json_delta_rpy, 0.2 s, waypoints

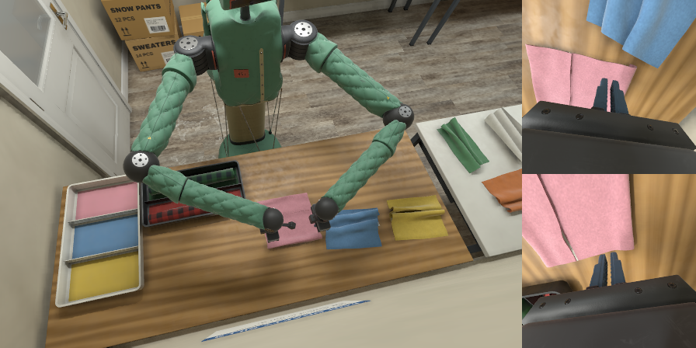R 818 -53 80, 0 0 -100, 100 0 0, 8. L 819 161 81, 0 0 -100, 100 1 0, 7. Base. Camera 1080 -156 1272, -42 9 -90, 21 98 1

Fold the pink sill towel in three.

{"right": {"position": {"x": 51.5, "y": 0.0, "z": -13.8}, "rotation": {"roll": -0.2, "pitch": 0.1, "yaw": 0.0}, "grip": 0.08}, "left": {"position": {"x": 50.8, "y": -0.8, "z": -13.8}, "rotation": {"roll": 0.2, "pitch": -0.1, "yaw": -0.5}, "grip": 0.08}, "base": {"forward": 0.2, "left": -0.1, "turn_left": 0.0}}
